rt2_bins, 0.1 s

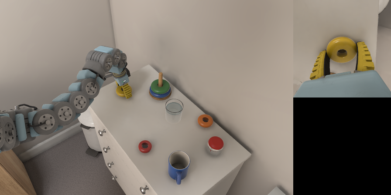R 596 -421 6, 3 -10 -99, 95 31 0, 76. Base. Camera -307 -343 948, 65 -14 -74, -23 -97 -2

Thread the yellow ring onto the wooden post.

0 128 128 130 128 128 128 54 128 128 128
